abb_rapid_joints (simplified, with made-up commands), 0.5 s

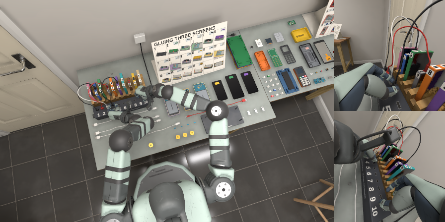R joints 106 20 65 80 35 -10 -58, 587 -6 121, -11 13 -99, 77 64 0, 13, tips 13 21 104, 13 58 105, 5 36 62, -8 34 55. L joints 111 -18 29 85 76 11 123, 600 152 96, 81 5 -58, 6 -100 0, 4, tips 13 -27 104, 14 -51 106, 6 -38 52, -9 -37 46. Torso joints 698. Base. Camera 193 -9 1253, 25 -10 -96, -28 -96 2
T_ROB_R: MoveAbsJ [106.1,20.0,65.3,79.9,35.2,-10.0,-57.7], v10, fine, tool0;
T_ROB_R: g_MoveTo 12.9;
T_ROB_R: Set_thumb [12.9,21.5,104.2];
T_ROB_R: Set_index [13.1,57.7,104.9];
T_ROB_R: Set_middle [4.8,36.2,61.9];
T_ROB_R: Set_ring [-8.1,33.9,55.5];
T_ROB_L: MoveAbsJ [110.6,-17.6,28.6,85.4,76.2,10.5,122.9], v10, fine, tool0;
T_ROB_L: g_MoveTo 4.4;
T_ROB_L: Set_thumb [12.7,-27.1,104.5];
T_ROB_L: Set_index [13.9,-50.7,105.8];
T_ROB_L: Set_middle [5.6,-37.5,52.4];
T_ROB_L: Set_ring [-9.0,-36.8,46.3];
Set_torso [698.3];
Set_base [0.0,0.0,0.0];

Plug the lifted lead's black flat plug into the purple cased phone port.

T_ROB_R: MoveAbsJ [106.1,20.0,65.3,79.8,35.1,-10.0,-57.7], v10, fine, tool0;
T_ROB_R: g_MoveTo 12.5;
T_ROB_R: Set_thumb [13.0,22.2,104.2];
T_ROB_R: Set_index [13.0,57.8,104.9];
T_ROB_R: Set_middle [4.7,36.1,62.0];
T_ROB_R: Set_ring [-8.2,33.9,55.6];
T_ROB_L: MoveAbsJ [110.0,-17.6,28.3,85.2,76.1,10.9,123.0], v10, fine, tool0;
T_ROB_L: g_MoveTo 0.0;
T_ROB_L: Set_thumb [14.1,-37.2,101.4];
T_ROB_L: Set_index [15.1,-40.8,102.5];
T_ROB_L: Set_middle [5.6,-37.6,52.8];
Set_base [0.0,0.1,0.0];
